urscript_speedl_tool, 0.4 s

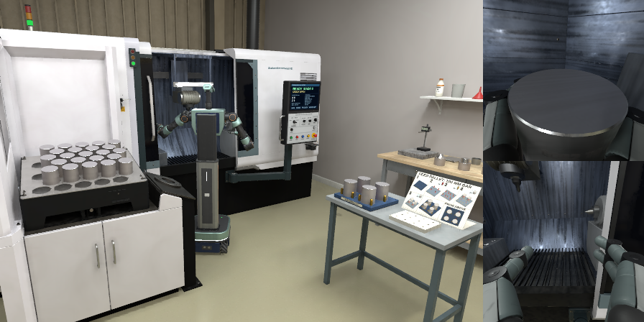R -87 610 3718, -54 0 84, 84 -1 54, 95, tips 0 -57 145, 12 55 147, -12 55 147. L -1024 606 3834, -53 18 83, 9 98 -16, 81, tips 0 57 143, 12 -41 146, -12 -41 146. Base. Camera 926, 0 25 97, 100 -2 0

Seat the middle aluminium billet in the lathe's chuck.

speedl(in_tool([-0.002, 0.006, -0.003, 0.00, 0.00, 0.00]), a=5) # right
rq_move(63) # right
set_thumb([0.000, 0.000, 0.000]) # right
set_index([0.000, 0.000, 0.000]) # right
set_middle([0.000, 0.000, 0.000]) # right
speedl(in_tool([0.102, 0.021, -0.024, 0.00, -0.11, -0.03]), a=5) # left
rq_move(53) # left
set_thumb([0.000, 0.028, 0.002]) # left
set_index([0.000, -0.044, 0.001]) # left
set_middle([0.000, -0.047, 0.001]) # left
set_base([0.000, -0.001, -0.007])
